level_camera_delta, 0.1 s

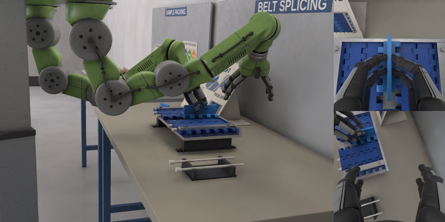R 278 216 1242, -1 87 50, 100 -1 4, 126, tips 18 -74 147, 18 74 147, -18 74 147, -18 -74 147. L 141 314 1432, 46 88 14, 28 1 -96, 3, tips 18 9 146, 18 -10 146, -18 -10 145, -18 11 145. Base. Camera 427, 1 22 97, 100 -4 0

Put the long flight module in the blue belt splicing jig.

R501501500500500500500t500500500i500500500m500500500r500500500 L502506501500500500497t500483492i500524488m500522488r500479489 B500500500
